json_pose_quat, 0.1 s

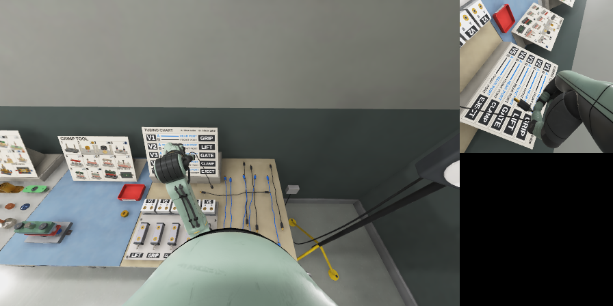R 555 180 379, 67 -42 -62, 43 89 -14, 0, tips 23 47 129, 25 62 131, 8 54 76, -13 52 67. Base. Head 0 49. Camera 108 1 903, 66 0 -75, 0 -100 0
{"arm": {"position": [0.555, 0.180, 0.379], "rotation": [0.410, 0.170, 0.883, -0.156], "gripper": 0.000, "thumb": [0.023, 0.047, 0.129], "index": [0.025, 0.062, 0.131], "middle": [0.008, 0.054, 0.076], "ring": [-0.013, 0.052, 0.067]}, "base": [0.000, 0.000, 0.000], "head": [0.001, 0.851]}

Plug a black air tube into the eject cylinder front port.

{"arm": {"position": [0.562, 0.177, 0.392], "rotation": [0.412, 0.226, 0.870, -0.149], "thumb": [0.027, 0.071, 0.113], "index": [0.030, 0.041, 0.115], "ring": [-0.013, 0.051, 0.067]}}
